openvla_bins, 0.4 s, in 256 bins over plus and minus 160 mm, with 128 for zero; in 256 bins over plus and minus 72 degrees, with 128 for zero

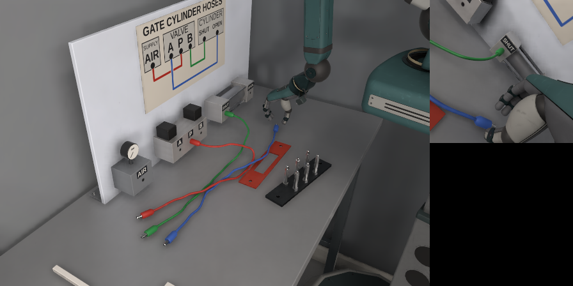R 210 -83 1324, 6 77 63, -83 -31 46, 34, tips 15 22 124, 21 71 125, 4 71 125. Base. Camera 713, 0 -83 -55

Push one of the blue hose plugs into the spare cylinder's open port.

127 147 139 128 127 127 91 128 128 128 128 128 128 128 128 128 128 128 128
